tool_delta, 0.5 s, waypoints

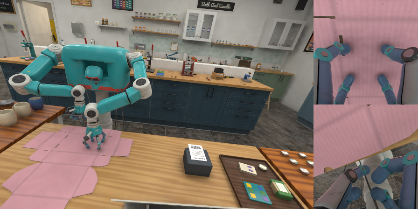R -462 545 824, -1 100 -2, -35 1 94, 6, tips 0 1 123, 19 0 91, 0 19 91, -19 0 91. L -301 572 644, 0 100 -1, -72 -1 -69, 64, tips 0 40 123, 40 0 123, 0 -38 123, -39 0 123. Base. Camera 1387, 4 41 91, 100 -9 0

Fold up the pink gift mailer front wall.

R499505501502501461501t500500500i500500500m500500500r500500500 L492491502500500500503i499500500m500497501r499500501 B500500500
